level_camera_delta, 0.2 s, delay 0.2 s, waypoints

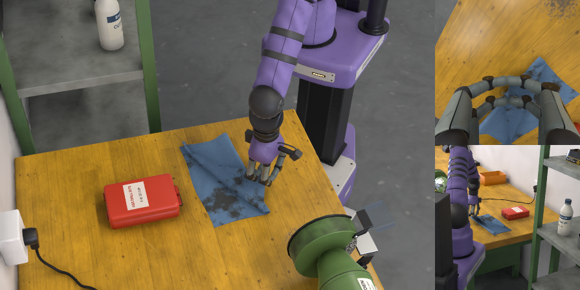R 108 1154 1045, 5 100 4, -53 6 -85, 0, tips 18 -6 132, 18 5 132, -18 8 130, -18 -6 130. Camera 1201, -1 71 71, 100 1 0

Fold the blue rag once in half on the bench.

R475483468507532492500t500512491i500481488m500485491r500515490
